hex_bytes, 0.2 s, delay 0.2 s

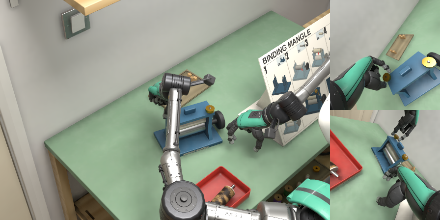R 246 1084 963, 0 100 0, -86 0 50, 59, tips 15 10 124, 24 84 126, 6 84 125, -10 40 66, -21 39 60. L 17 1011 1031, 0 100 0, 29 0 -96, 7, tips -1 -31 125, 31 -62 126, 7 -44 70, -10 -40 63, -22 -40 57. Base. Camera 1967, 0 70 71, 100 -1 0

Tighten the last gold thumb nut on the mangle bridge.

800800800800800800618800800800800800800800800800800800800800800800800800800800800800DDF81C7BC7EF7F48437EE800800800800800800800800800800800800
